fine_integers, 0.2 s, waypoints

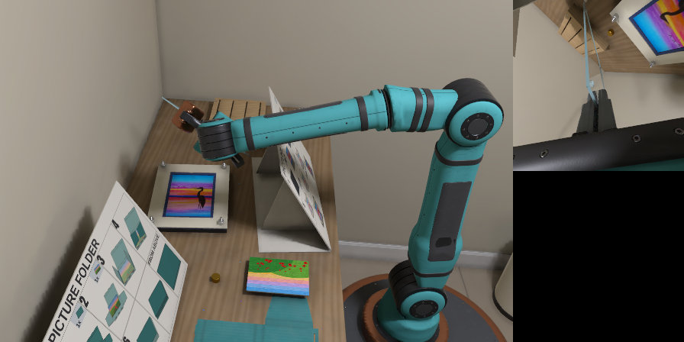R 584 345 242, 74 -46 -48, -1 72 -70, 3. Base. Camera -342 1015 1001, 59 -53 -61, -65 -76 4
58371,34500,24188,-4035,21669,-8733,287,0,0,0

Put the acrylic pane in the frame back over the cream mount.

53578,39585,21395,-6957,19706,-10121,0,12,-14,3
